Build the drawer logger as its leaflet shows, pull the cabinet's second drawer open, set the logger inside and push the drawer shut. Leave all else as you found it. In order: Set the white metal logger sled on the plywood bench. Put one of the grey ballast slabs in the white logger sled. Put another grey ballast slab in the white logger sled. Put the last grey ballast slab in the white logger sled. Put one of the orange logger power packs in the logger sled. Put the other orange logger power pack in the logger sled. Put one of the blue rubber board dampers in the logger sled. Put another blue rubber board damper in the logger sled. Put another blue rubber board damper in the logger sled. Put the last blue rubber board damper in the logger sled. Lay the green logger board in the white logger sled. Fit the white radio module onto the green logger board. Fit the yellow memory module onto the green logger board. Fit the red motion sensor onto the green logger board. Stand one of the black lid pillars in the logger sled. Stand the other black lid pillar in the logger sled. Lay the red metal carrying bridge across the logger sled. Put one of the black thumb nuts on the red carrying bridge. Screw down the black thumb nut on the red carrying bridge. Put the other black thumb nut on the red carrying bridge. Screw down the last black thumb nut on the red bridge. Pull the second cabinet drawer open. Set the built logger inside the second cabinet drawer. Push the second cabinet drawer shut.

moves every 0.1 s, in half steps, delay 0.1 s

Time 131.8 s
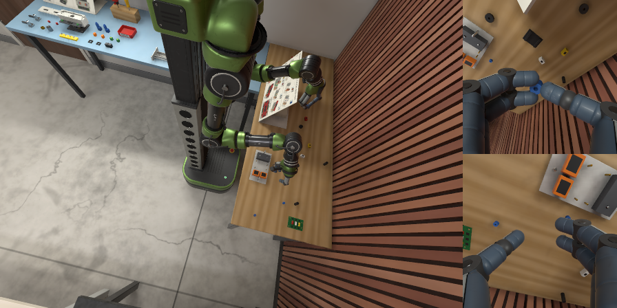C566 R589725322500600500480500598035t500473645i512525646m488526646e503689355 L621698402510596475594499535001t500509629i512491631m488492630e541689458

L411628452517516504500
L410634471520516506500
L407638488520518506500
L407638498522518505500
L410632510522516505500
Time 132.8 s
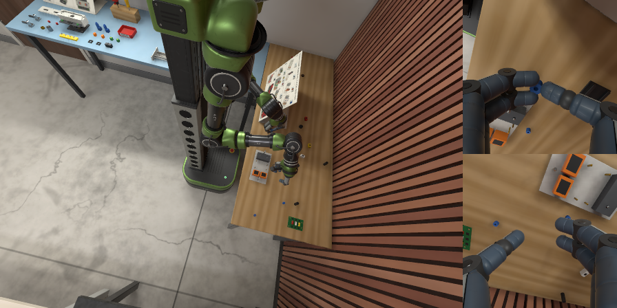C566 R589725322500600500480500598035t500473645i512525646m488526646e503689355 L590745397501600499599499515001t500509629i512491630m488492630e531689472

hold
L496500501
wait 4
L498500502
hold
hold
B501498495
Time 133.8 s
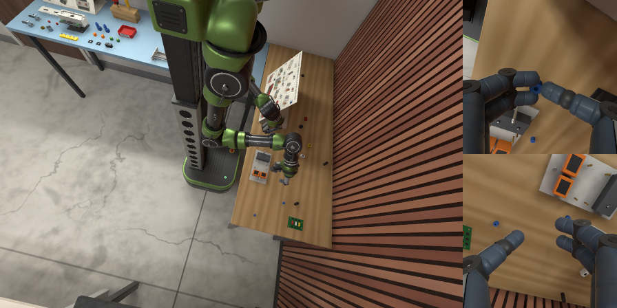C566 R589725322500600500480500598035t500473645i512525646m488526646e503689355 L589747398500600500599500514001t500509630i512491630m488492630e531689472

B505493483
B510485466
Lt500497498i500503498m500501500 B514478451
B517473440
B518472436
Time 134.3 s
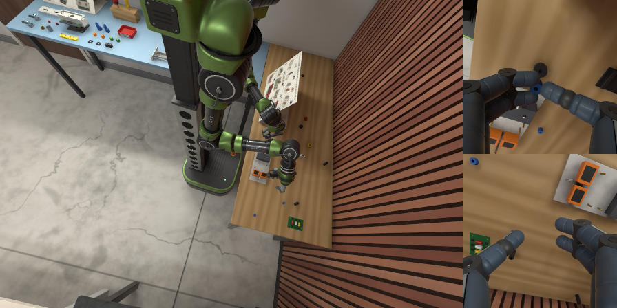C566 R581725306500600500491500600035t500473645i512525646m488526646e498689347 L589747381500600499600500502001t500509629i512491630m488491630e543689458

B518473438
B515477446
B511483460
B506491478
hold
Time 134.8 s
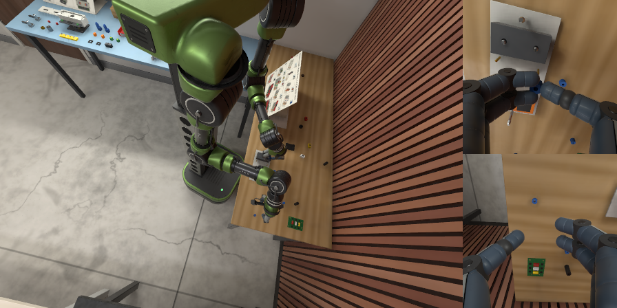C566 R564726279500600501510499600035t500473645i512525646m488526646e492689337 L586747351500600500599500484001t500509629i512491630m488491631e553689440

hold
hold
hold
hold
hold
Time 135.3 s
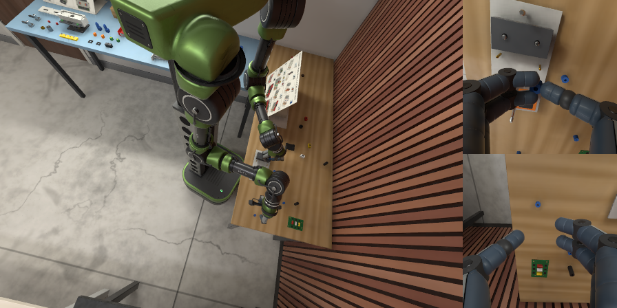C566 R563725279500600500511500599035t500473645i512525646m488526646e492689337 L586747351500600499599500483001t500509629i512491630m488491631e554689439

hold
hold
hold
L501514497
L502528492
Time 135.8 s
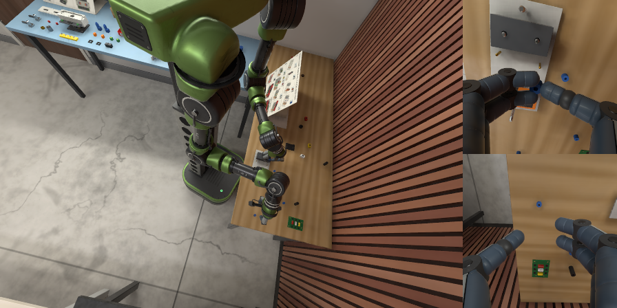C566 R563725278500600500511500599035t500473645i512525646m488526646e492689337 L586747350500600500599500483001t500509629i512491630m488491631e554689439

L503536489
L504536491
L501526495500500500500
hold
hold
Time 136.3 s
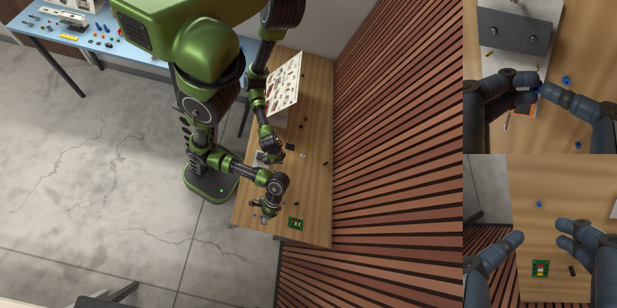C566 R563725278500600500511500599035t500473645i512525646m488526646e492689337 L587754349500600500599500483001t500509629i512491630m488491631e555689436

hold
hold
L498514501501500506500
L498530501503500512500
L499540503
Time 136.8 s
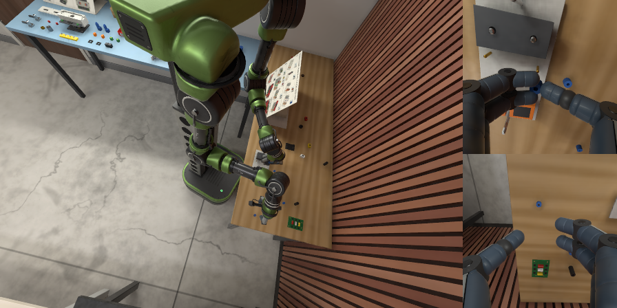C566 R563725278500600500511500599035t500473645i512525646m488526646e492689337 L587756349497600501598503483001t500509629i512491630m488491631e555689435

L500538504
L499526503
hold
hold
hold
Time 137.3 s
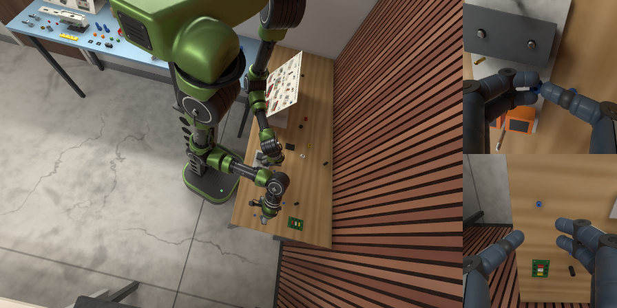C566 R563725278500600500511500599035t500473645i512525646m488526646e492689337 L587761349495600501598506483001t500509629i512491630m488491631e555689434

L498500501
hold
L498502501
L498506501
L498510501
L498512501
L498512501
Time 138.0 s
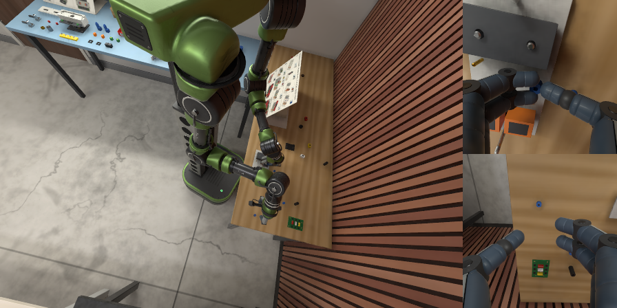C566 R563725278500600500511500599035t500473645i512525646m488526646e492689337 L587763349495600501598505483001t500509629i512491630m488491631e555689434

hold
hold
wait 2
L499504503
L499510503
L499516503
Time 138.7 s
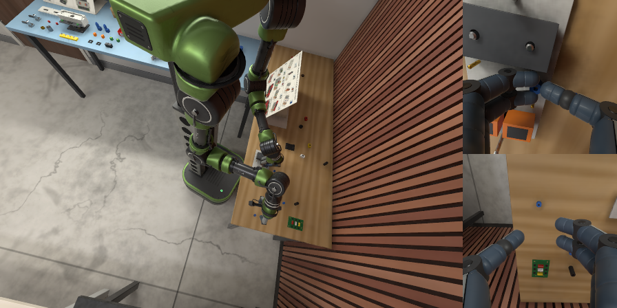C566 R563725278500600500511500599035t500473645i512525646m488526646e492689337 L587764349495600501598506483001t500509629i512491630m488491631e555689434

L498516501
L498512501i500502499m500502499
hold
hold
L499502503
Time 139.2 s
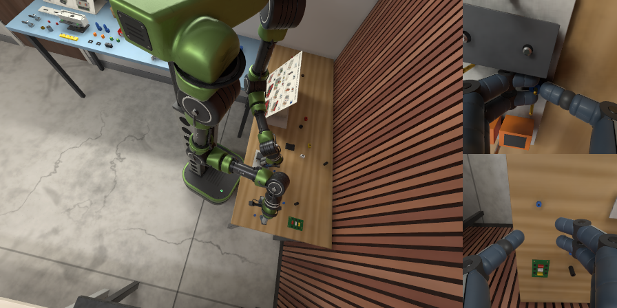C566 R563725278500600500511500599035t500473645i512525646m488526646e492689337 L587766349495600501598505483000t500509628i512491630m488491630e555689433

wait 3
Lt500499500
Li500501500m500501500
Lt500501500i500499500m500499500
Lt500502500i500498500m500498500
Lt500504500i500497500m500496500
Lt500505500i500495500m500495500
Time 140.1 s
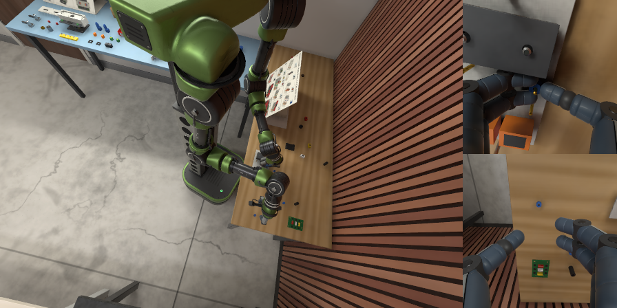C566 R563725278500600500511500599035t500473645i512525646m488526646e492689337 L587766349495600501598505483003t500509628i512489630m488490630e555689433

Lt500507501i500495500m500494500
Lt500507502
Lt500507503i500499500m500498500
L498492501t500506503
L498482501
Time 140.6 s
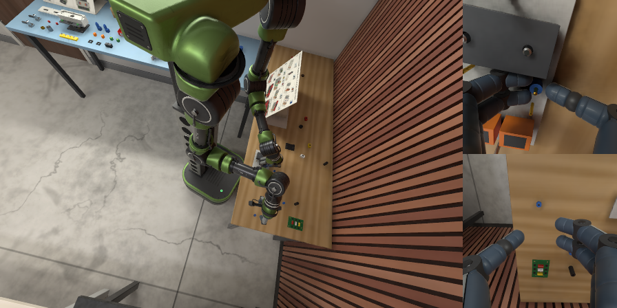C566 R563725278500600500511500599035t500473645i512525646m488526646e492689337 L587766349495600501598505483014t500515628i512484630m488484630e555689433

L500464500t500501501
L500448500t500498500
L501434502
L501426502
L499432503
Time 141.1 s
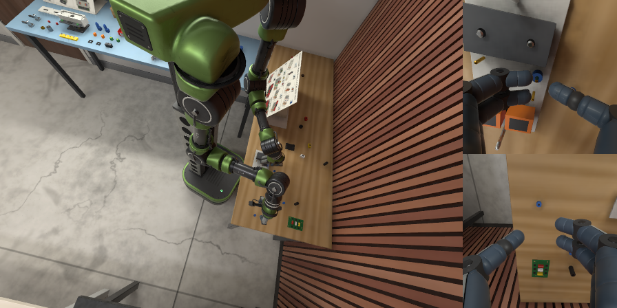C566 R563725278500600500511500599035t500473645i512525646m488526646e492689337 L587759349495600501598505483016t500518630i512484630m488484630e555689434

L499446503
L499466503
hold
hold
hold
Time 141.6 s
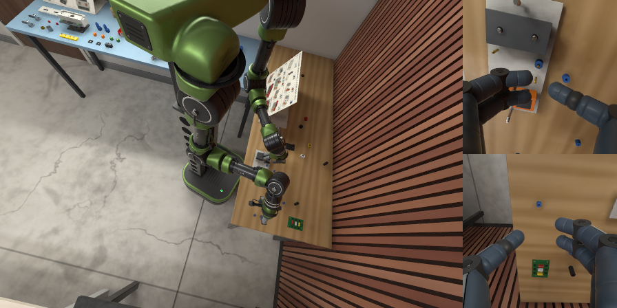C566 R563725278500600500511500599035t500473645i512525646m488526646e492689337 L587749349495600501598505483016t500517630i512484630m488484630e554689436

hold
Ri500501500
Rt500492502i500508502m500507502
Rt500481504i500520504m500522504
Rt500465503i500536503m500533503
Rt500460498i500536499m500539498
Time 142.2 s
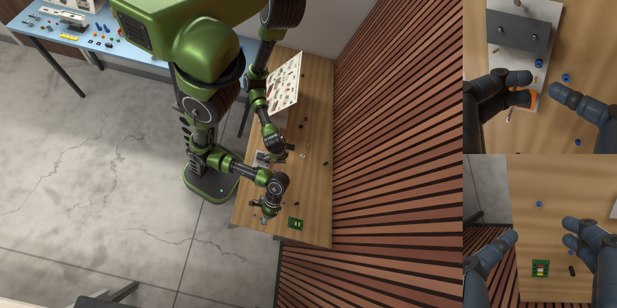C566 R563725278500600500511500599061t500461648i512538650m488539650e492689337 L587749349495600501598505483016t500517630i512484630m488484630e554689435

Ri500525497m500528496
Ri500516496m500516496
Rt500494499
Ri500505499
R498502501t500505500i500496500m500496500 L498498501498498501500
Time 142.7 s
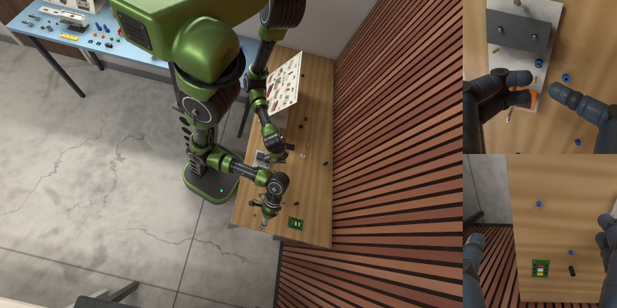C566 R563725278500600500511500599126t500425646i512573647m488573647e492689337 L587749349495600501598505483016t500517630i512484630m488484630e554689435

R498520501t500512500i500488500m500488500 L498498497493490504500
R498544501m500488500 L497498495486478508500
R499578498t500510499i500490499m500489499 L496498489476462514500
R499606498t500511500i500489500m500489500 L495496487467446519500
R499624498t500511500i500488500m500488500 L499490482460434523500
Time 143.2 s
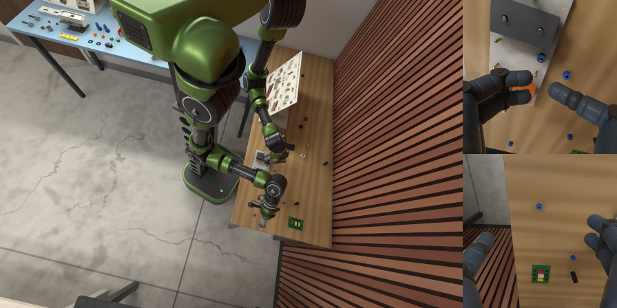C566 R564736278500600500511500599100t500441646i512558647m488557647e491689337 L587749347489599489599511500016t500517630i512484630m488484630e554689437

R499626498t500511500i500488500m500488500 L503486482457426525500
R499608498t500511499i500488497m500488496 L510480482455422526500
R497580499t500511495i500488492m500488491 L516478484456420528500
R498548501t500512490i500487486m500487485 L521472485458420527500
Rt500513485i500488487m500489488 L526472489460418526500
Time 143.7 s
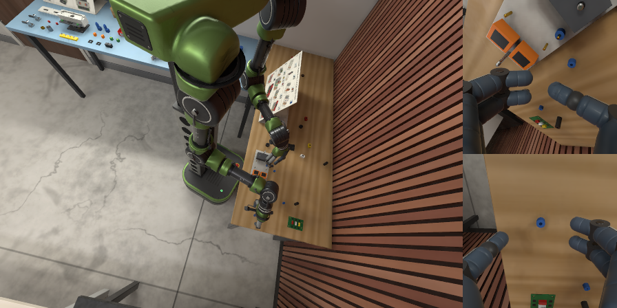C566 R564755277500600500511500599065t500457643i512539642m488538641e491689337 L588746343487589456586532539016t500517630i512484630m488484630e551688441

Rt500512489i500489492m500489493 L534468494461418525500
Rt500511493i500490496m500490497 L538470501462416527500
Rt500510498i500490499m500489499 L540470509464416526500
Rt500506499i500495500m500495500 L541470515465416527500
Rt500506500i500495500m500495500 L544472523467416526500
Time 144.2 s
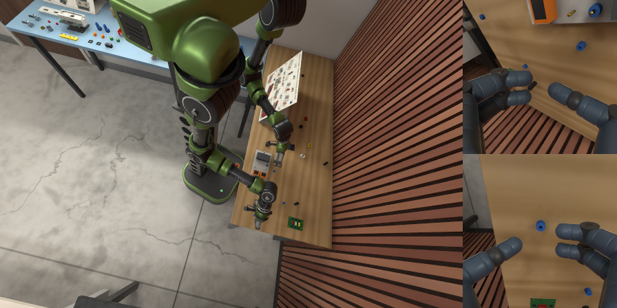C566 R564757277500600500511500599029t500475630i512522631m488521631e491689337 L597739342508571430541562567016t500517630i512484630m488484630e547687446

Rt500501500i500499500m500499500 L547472528468414528500
Rt500504498i500497499m500497499 L549474536470414527500
Rt500503500i500498500m500499500 L549474543471414529500
Rt500504498i500497499m500497499 L547478549471414529500
Rt500506497i500495498m500495498 L543480554473414530500
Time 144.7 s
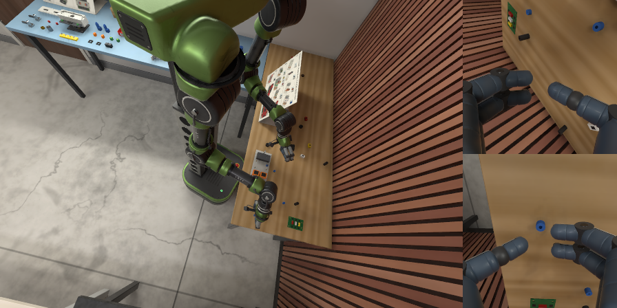C566 R564757277500600500511500599022t500480629i512519630m488519630e491689337 L606734348535561429492578562016t500517630i512484630m488484630e543686449

Rt500500501i500500501m500500501 L538484557473414530500
Ri500501501m500502501 L534486561476414530500
L525490566477414532500
Rm500501500 L518492571478414534500
L509496576478414534500
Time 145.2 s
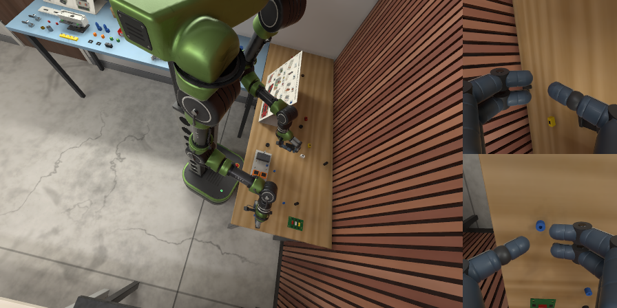C566 R564757277500600500511500599021t500481630i512518631m488518631e491689337 L615731361562561450442578524016t500517630i512484630m488484630e536684452

L503500577481414534500
L496502576482414536500
L488504574483414538500
L479504570483414538500
L472504567484414540500
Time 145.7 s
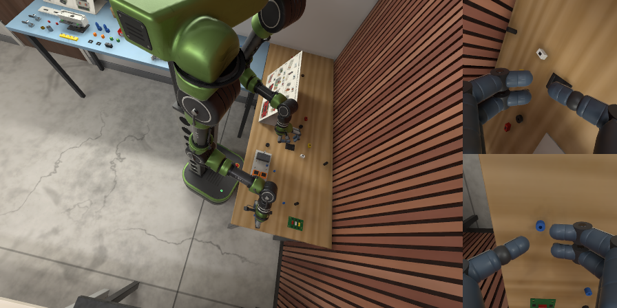C566 R564757277500600500511500599021t500481630i512518631m488518631e491689337 L615731376566571478425563478016t500517630i512484630m488484630e531682453

L463502563485416541500
L455502561484416544500
L446500555484418544500
L439500550485418546500
L434496541486418548500
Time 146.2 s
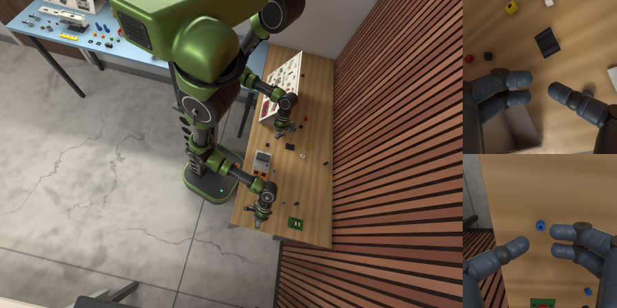C566 R564757277500600500511500599021t500481630i512518631m488518631e491689337 L606732388547588504438537431016t500517630i512484630m488484630e525680454

L431494536487420549500
L432490526489424548500
L435488520490432546500
L444488512492444537500
L457490509493458527500
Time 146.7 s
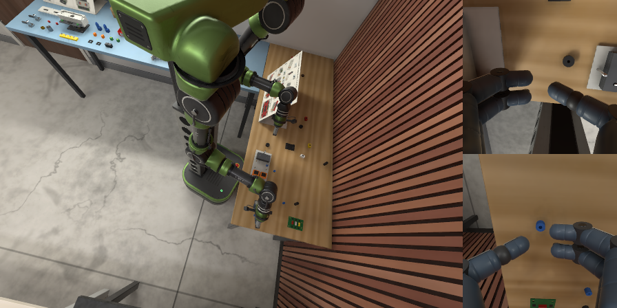C566 R564757277500600500511500599021t500481630i512518631m488518631e491689337 L591731395509599511477513403016t500517630i512484630m488484630e517677452

L473494505496474516500
hold
hold
hold
hold
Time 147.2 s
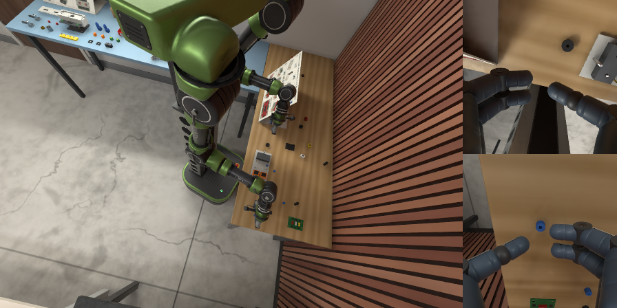C566 R564757277500600500511500599021t500481630i512518631m488518631e491689337 L587730395500599510488510401016t500517630i512484630m488484630e515677452

hold
hold
hold
R499498503
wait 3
R502518499
R503534498
R503544498
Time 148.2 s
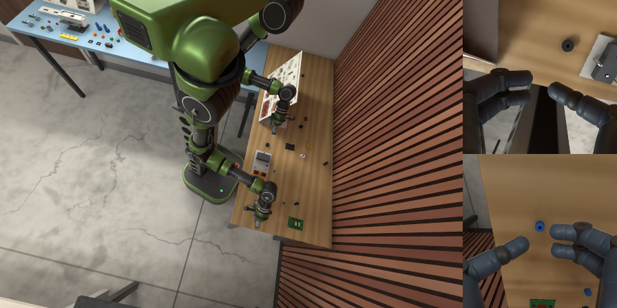C566 R564758278500600500511500599021t500481630i512518631m488518631e491689337 L587730395500599510488510401016t500517630i512484630m488484630e515677452

R503542498
R503540498
R502536499
R500524500
hold
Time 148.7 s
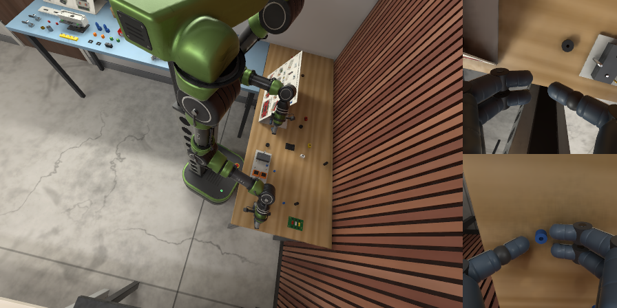C566 R565767277500600500511500599021t500480630i512518631m488518631e494689336 L587730395500599510488510401016t500517630i512484630m488484630e515677452

hold
Rt500504500i500496500m500496500
Rt500505500i500495500m500495500
Rt500505500i500495500m500495500
Rt500505500i500495500m500495500
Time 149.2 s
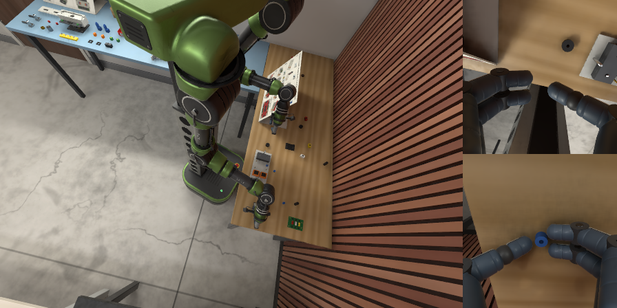C566 R565767277500600500511500599012t500485630i512514631m488514631e494689335 L587730395500599510488510401016t500517630i512484630m488484630e515677452

Rt500505500i500495500m500495500
Rt500505500i500495500m500495500
Rt500505500i500495500m500495500
Rt500499500i500500499m500495500
Rt500501500i500499499m500499500
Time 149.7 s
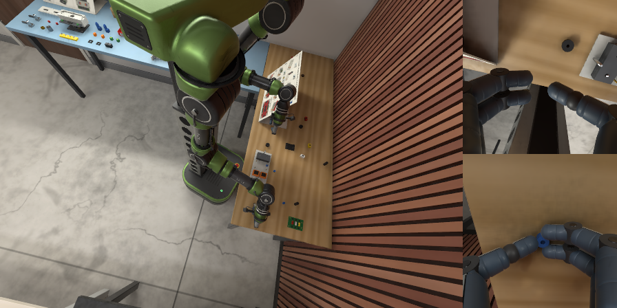C566 R565767277500600500511500599002t500490630i512510632m488508631e494689335 L587730395500599510488510401016t500517630i512484630m488484630e515677452

Rt500503498i500497498m500499499
Rt500505497i500496498
Rt500504498
Rm500499499
Rt500502499
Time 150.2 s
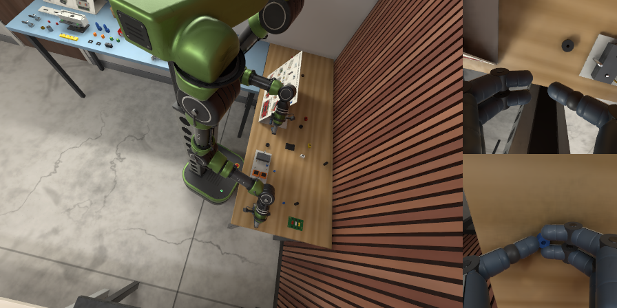C566 R564767277500600500511500599001t500491629i512510631m488508631e494689335 L587730395500599510488510401016t500517630i512484630m488484630e515677452

hold
R500496500
R501486502
R501472502t500503499
R500462500
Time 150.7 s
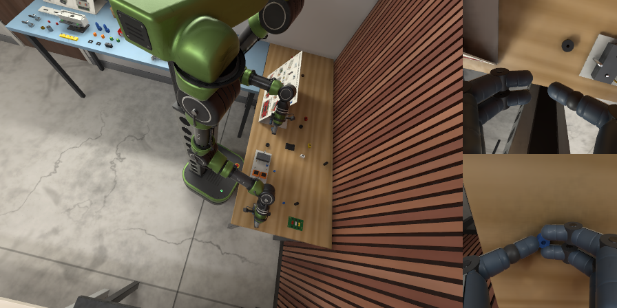C566 R565766277500600500511500599001t500491629i512510631m488508630e494689336 L587730395500599510488510401016t500517630i512484630m488484630e515677452

R498464501
hold
R498488501
hold
hold
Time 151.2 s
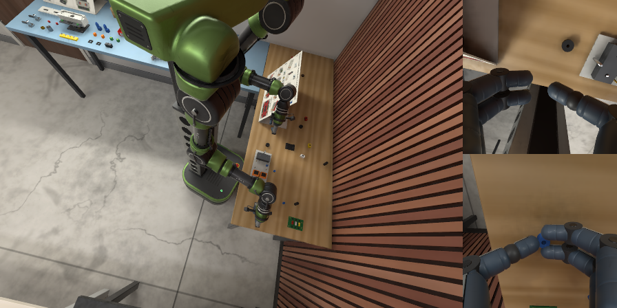C566 R565761277500600500511500599001t500491629i512510631m488508630e493689336 L587730395500599510488510401016t500517630i512484630m488484630e515677452

hold
R512498516501488502500
R527496538503474501500
R545492569504452500500
R557490597505436501500
R564488618505422501500
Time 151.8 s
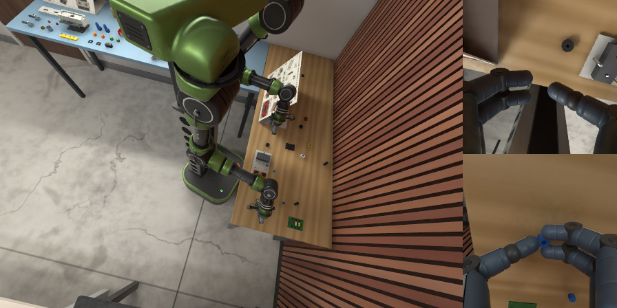C566 R570760286499600502490498599001t500491629i512510631m488508630e491689336 L587730395500599510488510401016t500517630i512484630m488484630e515677452

R564486629505414501500
R561482640504410500500
R554480647503408498500
R543478653502408496500
R530476654502408496500
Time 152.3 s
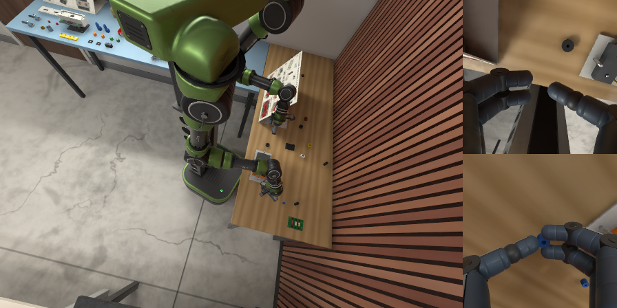C566 R582757314497600502435497576001t500491629i512510631m488508630e488689333 L587730395500599510488510401016t500517630i512484630m488484630e515677452

R520478648500412496500
R509482638500418496500
R503490612500434496500
R500496583501452495500
R502500550502472496500
